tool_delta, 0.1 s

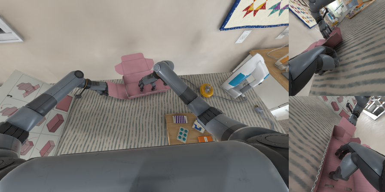R 23 628 440, 0 100 1, -100 0 -2, 58, tips 17 11 124, 27 88 125, 6 83 124, -16 84 121. L -269 643 403, 14 99 5, -96 15 -25, 0, tips 36 -77 94, 29 -110 120, 6 -40 64, -13 -37 59. Base. Head -5 59. Camera 1552, 0 86 52, 100 0 0

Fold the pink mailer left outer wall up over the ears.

R499496516501501501485t500504500i500495500m500501500r500500500 L497494496500501500500t500500501i500499500m500500500r500500500 B500500500 E500499
